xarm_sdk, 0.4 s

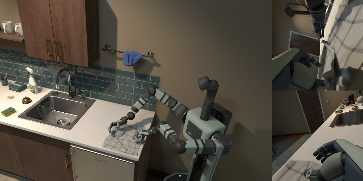R 618 -382 962, 64 63 -44, 71 -71 0, 34, tips 13 16 104, 18 62 106, 4 62 105, -10 63 102. L 483 -227 948, 56 1 -83, -64 63 -43, 23, tips 13 -14 105, 13 -63 105, 5 -37 62, -8 -34 55. Camera 1137 791 2086, -45 -74 -50, -87 48 7
right.set_servo_cartesian([617.8, -381.7, 962.5, 179.8, -64.0, 45.1])
right.set_gripper_position(362)
right.move_thumb(12.6, 15.5, 104.5)
right.move_index(17.6, 62.5, 105.7)
right.move_middle(3.8, 62.3, 105.4)
right.move_ring(-10.2, 63.2, 101.9)
left.set_servo_cartesian([482.8, -227.4, 947.6, -152.8, 21.4, -123.9])
left.set_gripper_position(240)
left.move_thumb(12.7, -14.2, 104.7)
left.move_index(12.8, -62.5, 105.0)
left.move_middle(5.0, -36.6, 61.8)
left.move_ring(-8.4, -33.9, 55.4)

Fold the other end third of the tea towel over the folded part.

right.set_servo_cartesian([596.1, -403.4, 977.1, 179.3, -52.3, 46.3])
right.set_gripper_position(360)
right.move_thumb(13.2, 14.8, 104.4)
right.move_index(17.6, 62.4, 105.7)
right.move_middle(3.6, 61.9, 105.0)
right.move_ring(-10.5, 62.4, 102.2)
left.set_servo_cartesian([458.7, -246.5, 967.7, -158.2, 12.1, -127.0])
left.set_gripper_position(229)
left.move_thumb(12.7, -15.2, 104.7)
left.move_index(13.2, -63.3, 105.3)
left.move_middle(5.0, -37.2, 61.8)
left.move_ring(-8.5, -34.4, 55.2)
